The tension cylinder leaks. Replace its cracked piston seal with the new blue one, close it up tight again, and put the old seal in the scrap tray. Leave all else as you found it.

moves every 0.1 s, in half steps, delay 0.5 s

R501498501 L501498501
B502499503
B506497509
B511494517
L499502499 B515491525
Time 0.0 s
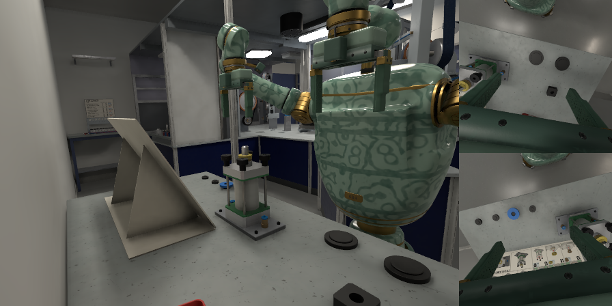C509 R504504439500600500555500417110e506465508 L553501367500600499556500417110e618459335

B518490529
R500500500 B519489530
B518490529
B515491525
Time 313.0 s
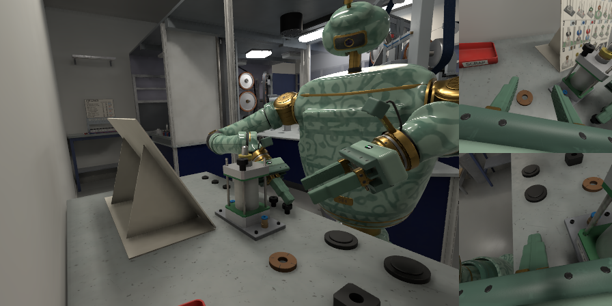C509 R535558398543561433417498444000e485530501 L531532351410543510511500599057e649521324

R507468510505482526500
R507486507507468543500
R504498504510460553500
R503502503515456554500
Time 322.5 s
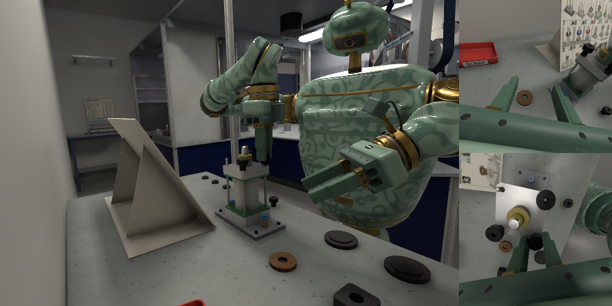C509 R517527390499600499568502573023e487493451 L531532351410543510511500599057e649521324

hold
hold
R501498501500492500500
R501498501500450500500
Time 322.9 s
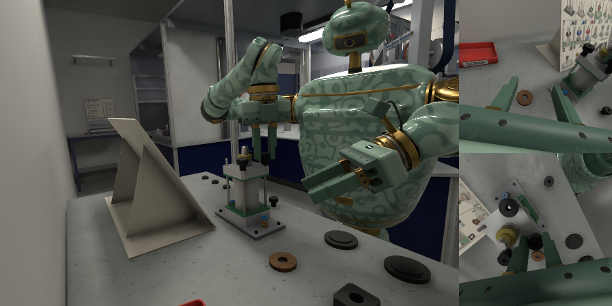C509 R518527390498600499598502519023e487497451 L531532351410543510511500599057e649521324

R500498500500406500500
R500498500501382501500
R500500500500376503500
R501500501499376501500
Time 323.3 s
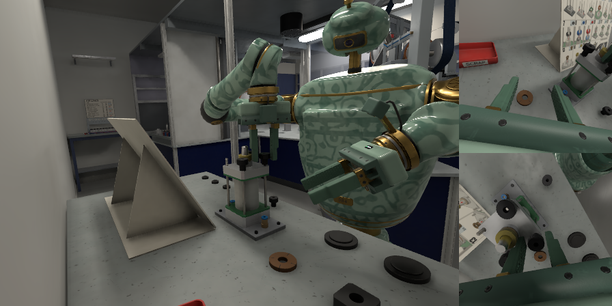C509 R517528390498600499599502516033e487497450 L531532351410543510511500599057e649521324

R501498501500376500500
R501498501501376501500
R500498500500376503500
R500498500499376501500
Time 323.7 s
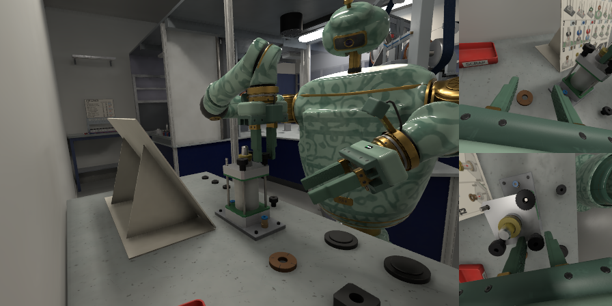C509 R517528390499600499567502575031e487491452 L531532351410543510511500599057e649521324

R500498500499376501500
R501500501500374503500
R501500501501374501500
R501498501501378501500e503486503
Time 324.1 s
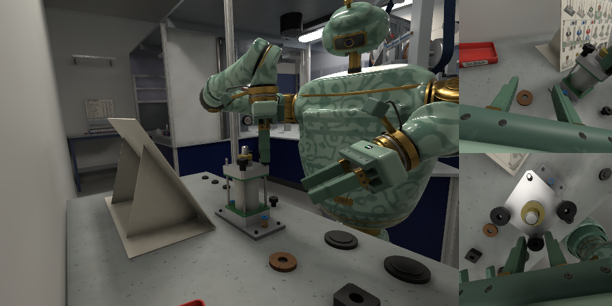C509 R518528390499600499483501599031e487485454 L531532351410543510511500599057e649521324

R500498500500376500500
R500498500499374501500
R500498500499374501500
R501500501500376503500
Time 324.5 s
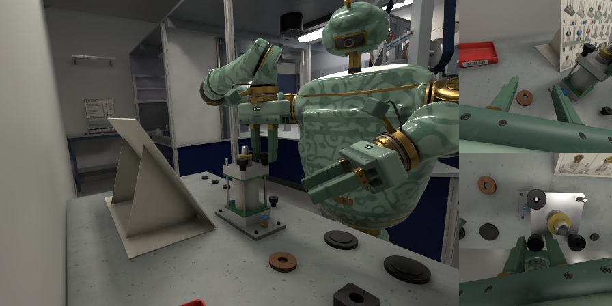C509 R517528390499600499418500557031e488481455 L530532351410543510511500599057e649521324

R501498501501378501500
R501498501501378501500
R500498500501376501500
R501500501501376501500
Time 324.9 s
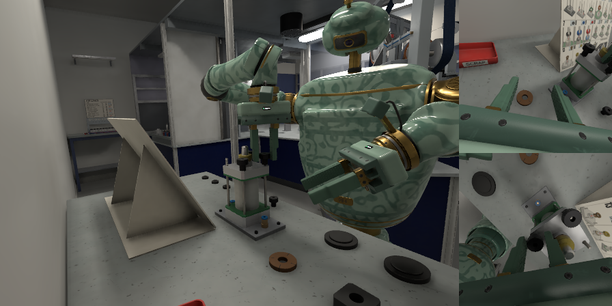C509 R517528390499600499404499472031e488478455 L531532351410543510511500599057e649521324

R501500501501374501500
R501500501500374500500
R500498500500380500500
R499498501499400501500
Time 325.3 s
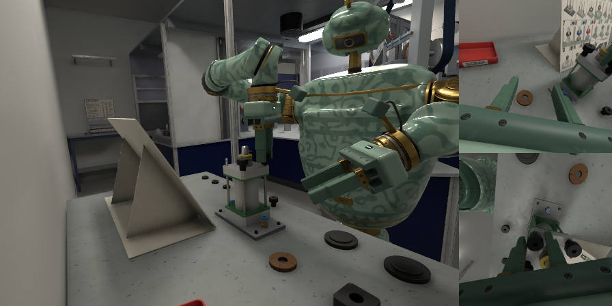C509 R517527390499600499462499408031e490474456 L531532351410543510511500599057e649521324

R501498501500426503469
R501500501501460501500
hold
hold
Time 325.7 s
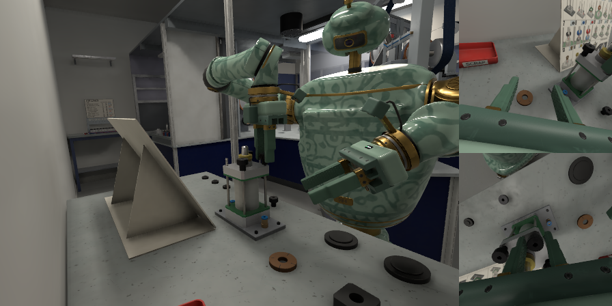C509 R518528390499600499558500419031e491471457 L531532351410543510511500599057e649521324

hold
R500498500500500500500
hold
hold
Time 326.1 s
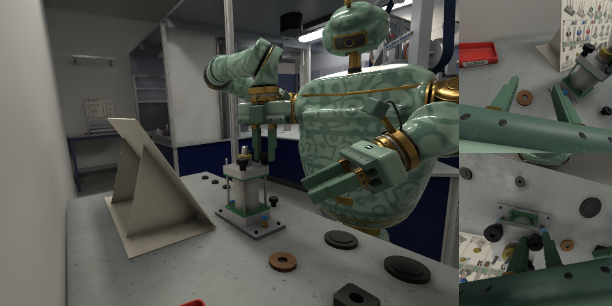C509 R518528390499600499588501452023e491470457 L531532351410543510511500599057e649521324

R500500500500548500500
R500500500499596499500
R500500500499618499500e492518500
R500498500499620499500
R500498500497620497500
R500498500497620497500
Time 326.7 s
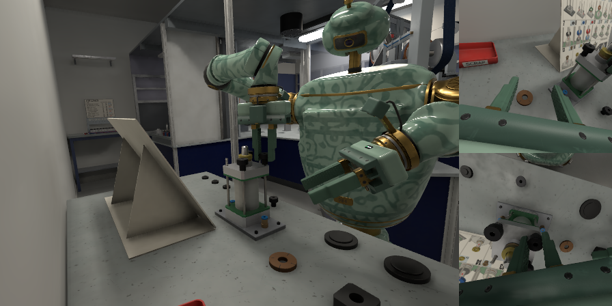C509 R518528390498600499581501442022e491470457 L531532351410543510511500599057e649521324

R500498500497620497500
R500498500499622499500
R500498500499620499500
R500498500497620500500
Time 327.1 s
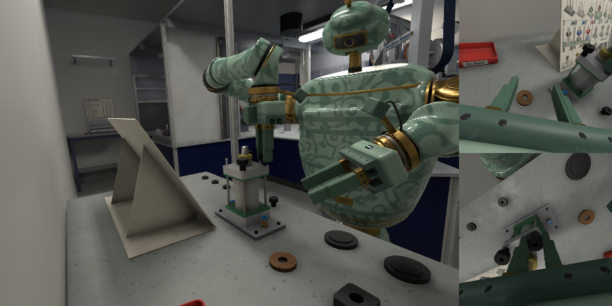C509 R517528390498600500510500400022e490473456 L531532351410543510511500599057e649521324

R500498500497620500500
R500498500496620498500
R500498500497620500500e493524498
R500498500499618499500
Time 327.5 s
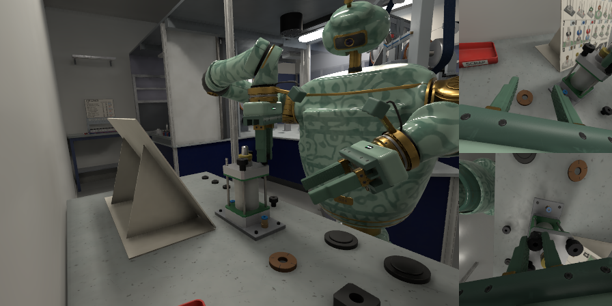C509 R517528390499600500439499421022e490475456 L531532351410543510511500599057e649521324

R500498500499618499500
R500498500499622499500
R500498500499620499500
R500498500499620499500
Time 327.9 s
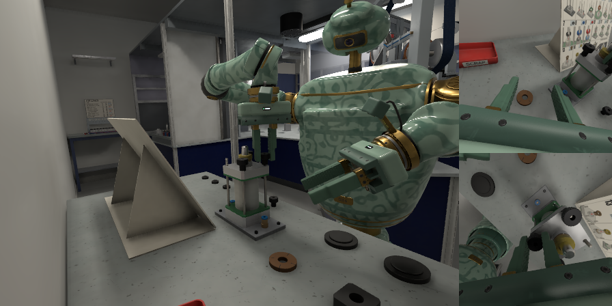C509 R518528390499600499400499506022e488479455 L531532351410543510511500599057e649521324

R500498500497620497500
R500498500497620497500e496532496
R500498500499620499500
R500498500499620499500
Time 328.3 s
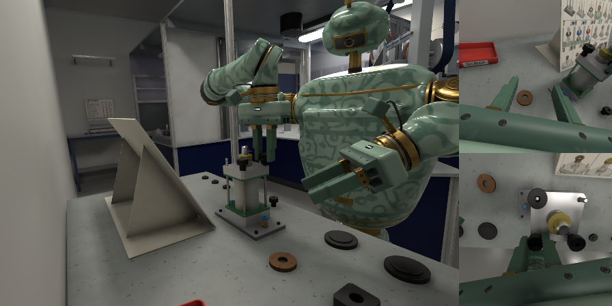C509 R518528390498600500440499580022e488483454 L531532351410543510511500599057e649521324

R500498500499620499500
R500498500497620497500
R500498500497620497500
R500498500499610499500
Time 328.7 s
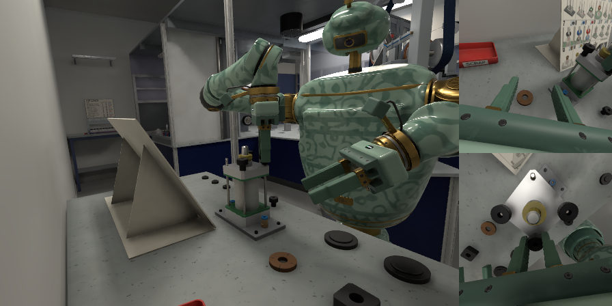C509 R518528390498600500522501598022e487488453 L531532350410543510511500599057e649521324

R499498501499572499500
R499498501499528499510
R499498501500504500509
R501498501500490500500
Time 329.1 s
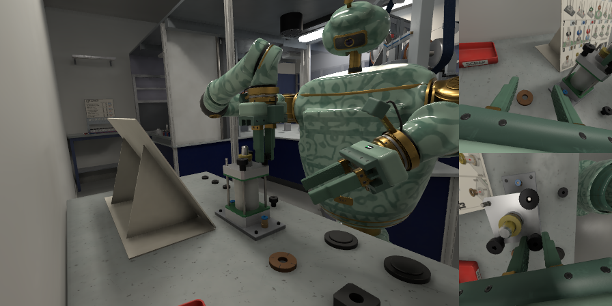C509 R518528390499600499588501547022e487494452 L531532351410543510511500599057e649521324

R503500500500450500500e499496501
R503500500499404501500
R501500501500380503500
R501498501500376503500
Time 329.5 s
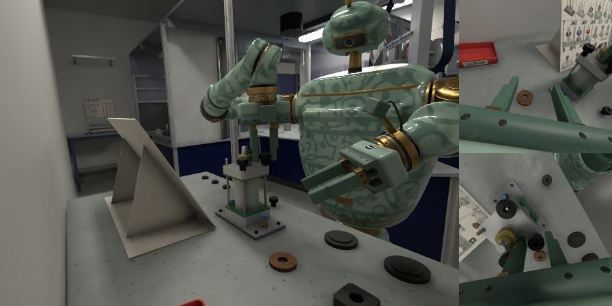C509 R517528390499600499599501516031e487495451 L530532351410543510511500599057e649521324

R501498501501376501500
R501498501501374501500
R500498500500376500500
R501498501500376500500
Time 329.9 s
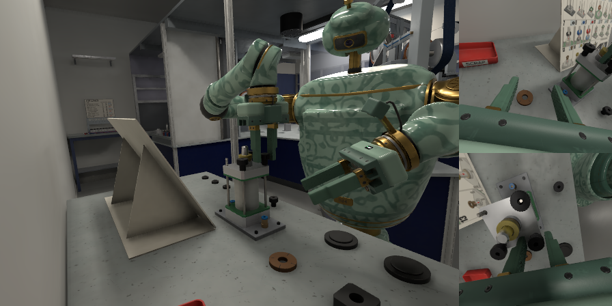C509 R517528390499600499574502567031e487492452 L530533351410543510511500599057e648521324

R501498501500374503500e503482503
R501500501500376503500
R500500500499376501500
R500498500500376500500
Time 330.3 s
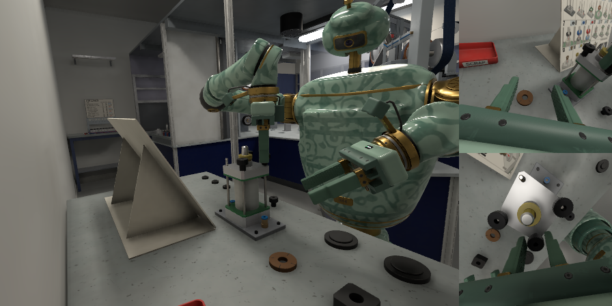C509 R517528390499600499494501600031e487486454 L531533351410543510511500599057e649521324

R501498501501376501500
R501498501500376503500
R500498500499376501500
R499498501500374500500
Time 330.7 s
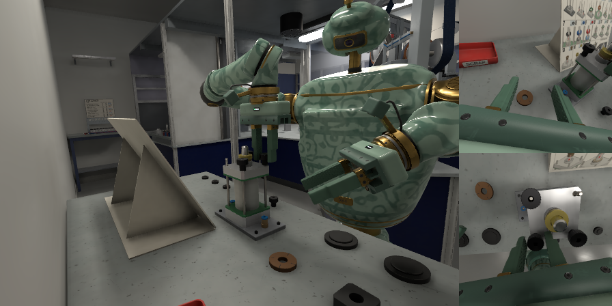C509 R518528390499600499418500557031e488482455 L531533351410543510511500599057e649521324

R500498500501378501500
R501500501501376501500
R501500501501376501500
R501500501500374500500
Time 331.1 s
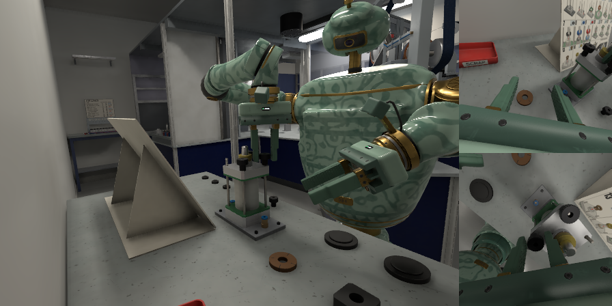C509 R518528390499600499404498471031e489477456 L531532351410543510511500599057e649521324

R500498500499374501500
R501498501500376503500
R501498501501378501500
R501498501501380501500
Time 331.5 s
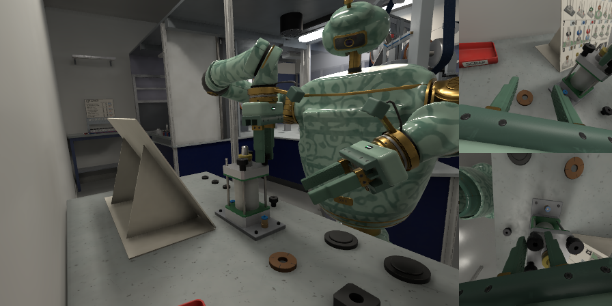C509 R517528390499600499462499408031e490474456 L531532351410543510511500599057e649521324

R500498500501398501500
R501500501501424501469
R500500500500460500500
R500498500500484500500
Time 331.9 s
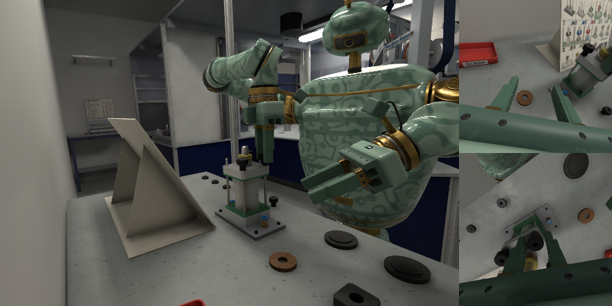C509 R517528390498600499538499408031e490471457 L531532351410543510511500599057e649521324

hold
hold
hold
R500498500500550500500
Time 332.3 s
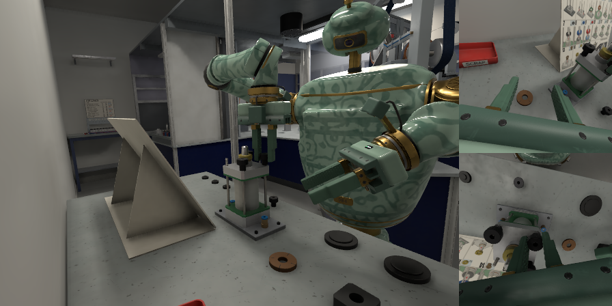C509 R517528390499600499587501450023e491469457 L531532351410543510511500599057e649521324

R500500500499598499500e493514501
R500498500499618499500
R500498500499618499500
R500498500499618499500
R500498500497620497500
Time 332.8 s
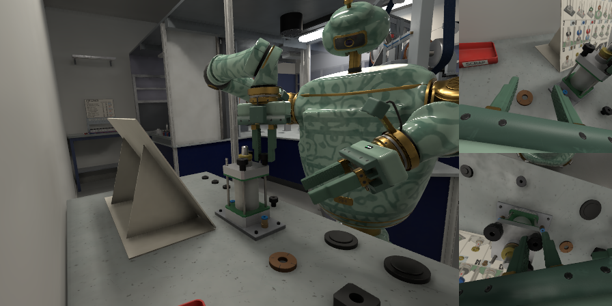C509 R517528390499600499587501450022e491470457 L531532351410543510511500599057e649521324

R500498500497622497500
R500498500497620500500
R500498500497620500500e494518497
R500498500497620500500
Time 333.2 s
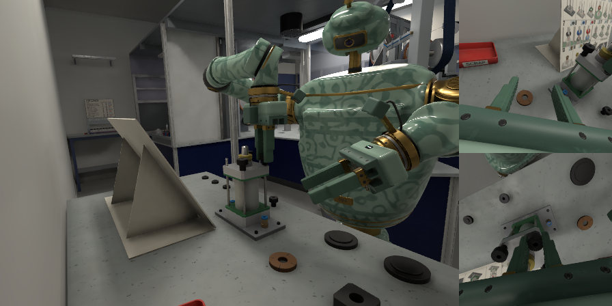C509 R517528390498600500531500405022e490472456 L531532351410543510511500599057e649521324

R500498500497620500500
R500498500497620500500
R500498500497620500500
R500498500497620500500
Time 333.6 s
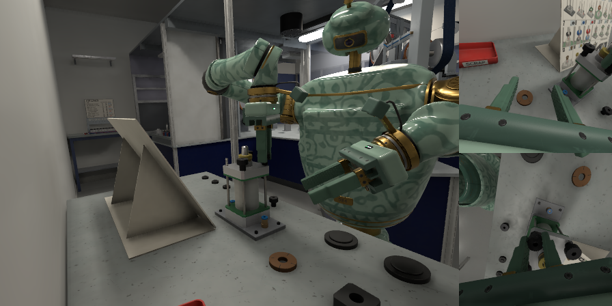C509 R517528390499600500439499421022e489475456 L531532351410543510511500599057e649521324

R500498500499618499500e494526497
R500498500499618499500
R500498500497620497500
R500498500497620497500
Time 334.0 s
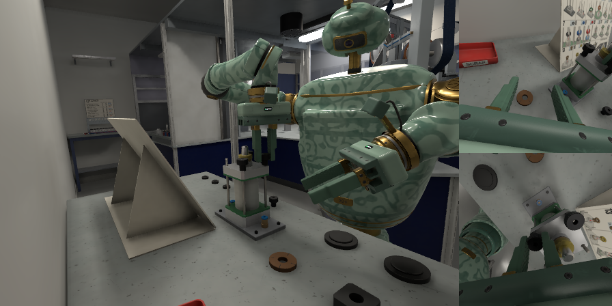C509 R518528390499600500401499484022e489477455 L531532351410543510511500599057e648522324

R500498500499620499500
R500498500499620499500
R500498500499618499500
R500498500497620497500
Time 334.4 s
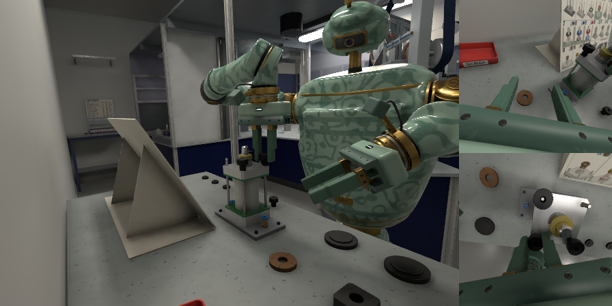C509 R518528390498600500424499565022e488482454 L531532350410543510511500599057e649521324

R500498500497618497500e497534494
R500498500499620499500
R499498501499620499500
R499498501499612499500
